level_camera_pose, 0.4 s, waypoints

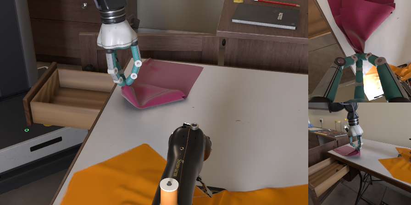R -76 608 1044, 13 98 -15, 53 -19 -82, 0, tips 0 -6 147, 8 6 147, -6 2 146. Camera 1458, 0 54 84, 100 0 0
R481652511513598485553481418000t500500500i500500500m500500500

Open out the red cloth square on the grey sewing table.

R482653505501600499555499416000t500511493i486491491m512493492
